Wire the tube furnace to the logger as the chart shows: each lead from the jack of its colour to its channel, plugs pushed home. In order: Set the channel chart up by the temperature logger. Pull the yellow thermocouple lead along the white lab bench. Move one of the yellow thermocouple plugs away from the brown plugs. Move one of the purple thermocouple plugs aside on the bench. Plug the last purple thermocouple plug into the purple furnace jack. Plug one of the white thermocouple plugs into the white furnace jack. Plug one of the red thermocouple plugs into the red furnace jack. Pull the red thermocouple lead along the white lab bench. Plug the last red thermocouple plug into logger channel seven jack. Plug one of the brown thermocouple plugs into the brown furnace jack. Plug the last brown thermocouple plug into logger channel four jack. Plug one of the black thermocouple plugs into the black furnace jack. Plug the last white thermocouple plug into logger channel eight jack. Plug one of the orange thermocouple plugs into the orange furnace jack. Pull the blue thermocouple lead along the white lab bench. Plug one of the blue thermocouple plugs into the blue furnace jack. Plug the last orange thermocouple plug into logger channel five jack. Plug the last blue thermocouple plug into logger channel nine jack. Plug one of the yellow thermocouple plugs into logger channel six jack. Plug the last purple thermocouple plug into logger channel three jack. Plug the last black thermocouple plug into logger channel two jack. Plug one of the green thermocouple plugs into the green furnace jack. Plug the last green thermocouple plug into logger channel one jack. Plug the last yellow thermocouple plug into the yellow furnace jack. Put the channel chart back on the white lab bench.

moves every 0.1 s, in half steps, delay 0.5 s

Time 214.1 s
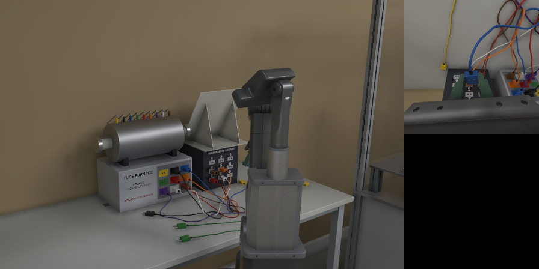C515 R554657714467587537425500434024e550568611

R450554555502504501500
R463536545
R475520531
R483512520
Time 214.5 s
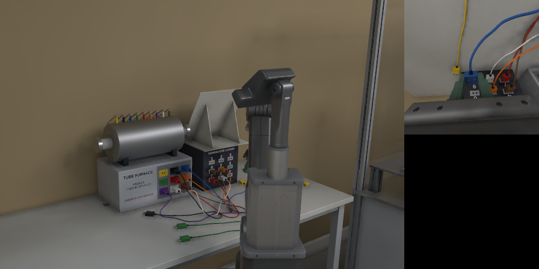C515 R551675734471587539420500440024e549578631

R490504507
hold
hold
hold
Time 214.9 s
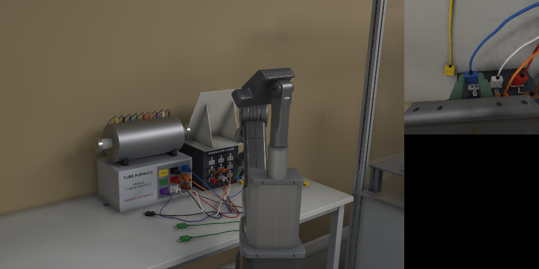C515 R543683744471587540419500442024e545585641

hold
hold
hold
R498498499
hold
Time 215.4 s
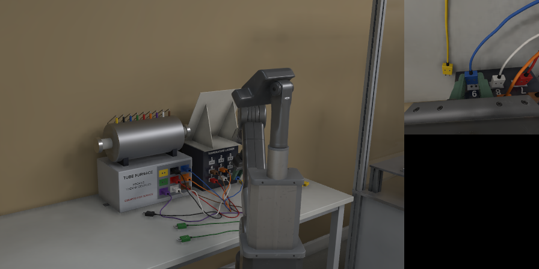C515 R541684745471587540419500442024e545586642

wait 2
R500498497
R498498496
R497496498
R497496500
R496498502
R495498504
R495498506
R495498506
R495500504
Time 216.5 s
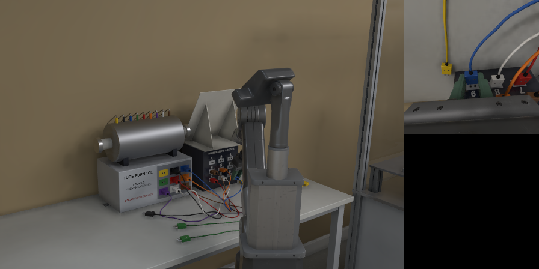C515 R541684745471587540419500442024e544586641

hold
R497498500
hold
hold
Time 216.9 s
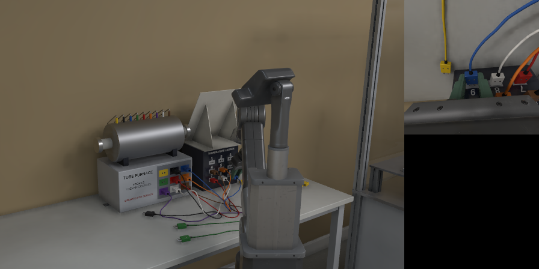C515 R540684746471587540419500441024e544587642

R497498500501500498500
R495498504
R493498507500500500500
R490500510
R491500509
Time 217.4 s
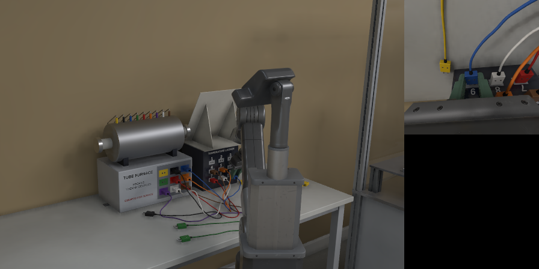C515 R539684747471587540419500442024e544587643

R491500509
R491500513
R488498513
R490498510
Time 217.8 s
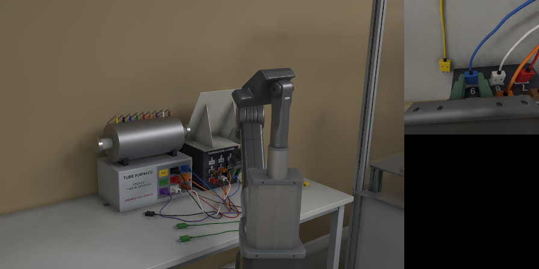C515 R539684748472587540419500442024e543588643

hold
hold
R497498500
R502498494
